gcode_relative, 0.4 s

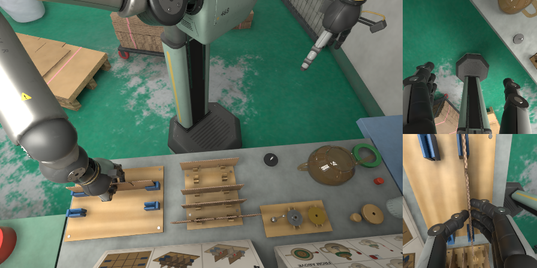R 221 -606 88, -8 5 -100, -77 63 9, 1, tips 0 -10 145, 23 9 147, 0 8 147, -23 8 147. L 405 67 270, 0 0 -100, 0 -100 0, 126, tips 0 76 145, 23 -74 147, 0 -74 147, -23 -74 147. Base. Camera 520 -529 673, -35 34 -87, 70 71 -1

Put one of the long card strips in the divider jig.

T1 G91 G1 X0.0 Y0.0 Z0.0 A0.0 B0.0 C0.0 S19.0
T1 M100 (thumb) 0.0 -10.1 0.2
T1 M100 (index) 0.0 8.9 -0.7
T1 M100 (middle) 0.0 8.9 -0.7
T1 M100 (ring) 0.0 8.9 -0.7
